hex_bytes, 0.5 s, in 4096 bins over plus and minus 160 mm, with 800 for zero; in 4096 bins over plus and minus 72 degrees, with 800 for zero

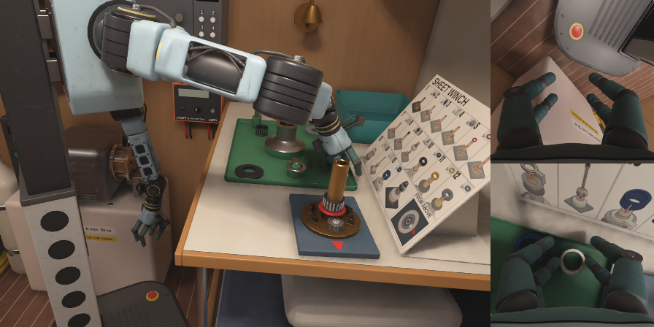R 290 449 839, 48 87 11, 22 0 -97, 51, tips 19 -33 131, 19 34 131, -19 27 132, -19 -27 132. L -320 895 1058, -18 98 -8, -60 -17 -78, 46, tips 19 31 131, 19 -31 131, -19 -31 131, -19 31 131. Base. Camera 1358, 2 47 88, 100 -5 0

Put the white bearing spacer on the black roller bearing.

86B87C6BF7F08088178CE8008008008008008008007E77F6800820802800800800800800800955800800800800800800800800800800800800800800800
